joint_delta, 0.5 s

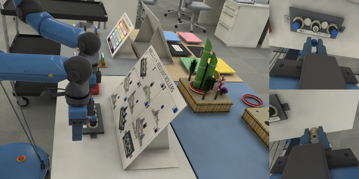R joints 4 10 88 0 -99 -20, 500 -242 102, 0 0 -100, 28 -96 0, 24. L joints -33 21 72 0 -94 49, 486 -49 99, 0 0 -100, 28 -96 0, 17. Torso joints 800. Base. Camera 645 -816 651, 1 85 -53, 99 7 14

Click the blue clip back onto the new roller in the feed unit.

R500501499500500500476 L519535414498553481483 B500500500
